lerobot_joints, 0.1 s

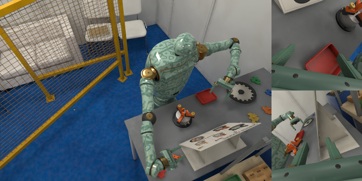R joints 90 36 -87 13 -70 143 -138, 600 -339 1015, 0 98 -20, 92 -8 -37, 45. L joints 93 84 -92 135 -92 54 -26, 390 211 950, 20 -63 -75, -83 -51 21, 110. Torso joints 272. Base. Camera 806 -713 2093, -55 28 -79, 51 86 -5
{"right_j1.pos": 89.8, "right_j2.pos": 36.4, "right_j3.pos": -87.4, "right_j4.pos": 13.4, "right_j5.pos": -70.3, "right_j6.pos": 142.7, "right_j7.pos": -137.9, "right_grip.pos": 41, "left_j1.pos": 92.8, "left_j2.pos": 83.5, "left_j3.pos": -92.0, "left_j4.pos": 134.6, "left_j5.pos": -91.9, "left_j6.pos": 53.5, "left_j7.pos": -25.7, "left_grip.pos": 100, "t1.pos": 271.6, "forward.pos": 0.0, "left.pos": 0.0, "turn_left.pos": 0.0}

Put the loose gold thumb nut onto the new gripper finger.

{"right_j1.pos": 85.1, "right_j2.pos": 41.2, "right_j3.pos": -82.1, "right_j4.pos": 25.4, "right_j5.pos": -55.2, "right_j6.pos": 126.6, "right_j7.pos": -121.0, "right_grip.pos": 41, "left_j1.pos": 86.8, "left_j2.pos": 88.6, "left_j3.pos": -94.9, "left_j4.pos": 128.0, "left_j5.pos": -66.8, "left_j6.pos": 50.3, "left_j7.pos": -67.3, "left_grip.pos": 100, "t1.pos": 270.7, "forward.pos": 0.0, "left.pos": 0.0, "turn_left.pos": 0.0}
